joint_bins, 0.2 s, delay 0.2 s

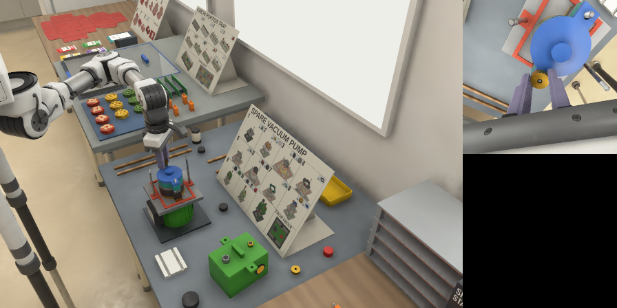R joints -43 88 83 133 87 97 133, 564 -139 200, 0 0 -100, -68 -73 0, 24. Torso joints 688. Base. Camera 300 -1105 953, 37 71 -60, 88 -48 -3

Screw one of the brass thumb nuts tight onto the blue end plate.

128 128 128 128 128 128 129 0 128 128 128 128
